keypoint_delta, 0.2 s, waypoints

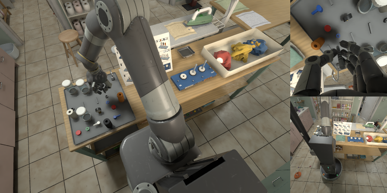R -274 739 488, -1 100 1, -99 -1 12, 8, tips 0 -16 175, 30 12 177, 0 16 178, -30 13 177. Base. Head -26 60. Camera 894, 0 87 50, 100 0 0

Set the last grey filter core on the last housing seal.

R557497521494499499510500497t500503499i500500500m500494498r500500500 B500500500
